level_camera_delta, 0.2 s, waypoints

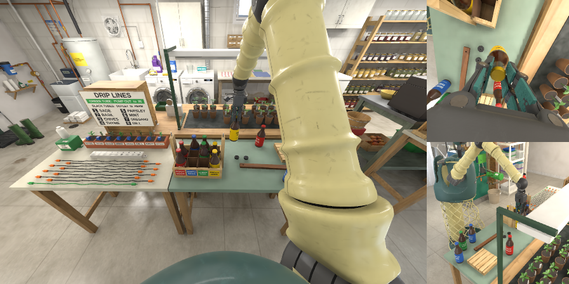R 143 434 797, 0 100 0, 4 0 100, 27. Base. Camera 1515, 0 62 78, 100 0 0

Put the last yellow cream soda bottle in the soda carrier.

R451492484500500500473 B500500500
